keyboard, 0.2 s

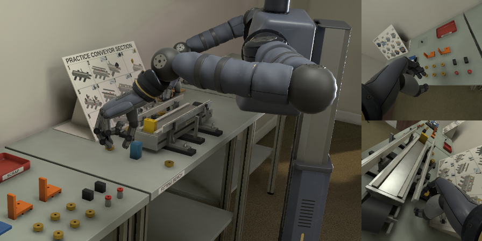R 12 630 1941, 10 99 -6, -53 0 -85, 25, tips 15 19 124, 15 75 125, 7 43 74, -10 41 66, -22 39 60. L -112 462 1126, 0 100 0, 100 0 -3, 21, tips 15 -28 125, 24 -65 125, 6 -64 125, -10 -40 66, -21 -39 60. Base. Camera 684, 2 33 94, 100 -7 0

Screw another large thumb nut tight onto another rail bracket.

R> a3 s3 x1 L> x1
